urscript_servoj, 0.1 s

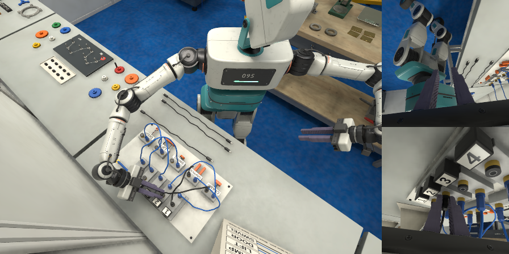R joints 65 57 -63 56 -58 82 94, 558 -353 915, 16 71 -69, -97 23 0, 14. L joints 100 78 -97 105 -43 93 -92, 319 265 1024, -35 -60 -72, 86 -51 2, 28. Torso joints 361. Base. Camera 709 -222 1767, -49 -1 -87, -2 100 0
servoj([1.1294, 1.0000, -1.1001, 0.9708, -1.0040, 1.4241, 1.6351]) # right
rq_move(227) # right
servoj([1.7441, 1.3637, -1.6901, 1.8404, -0.7517, 1.6298, -1.6030]) # left
rq_move(200) # left
set_torso([0.361])
set_base([0.000, 0.000, 0.0000])

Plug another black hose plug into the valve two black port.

servoj([1.1274, 1.0039, -1.0995, 0.9757, -1.0028, 1.4232, 1.6355]) # right
rq_move(201) # right
servoj([1.7439, 1.3643, -1.6901, 1.8415, -0.7520, 1.6294, -1.6026]) # left
set_base([0.000, 0.000, 0.0002])
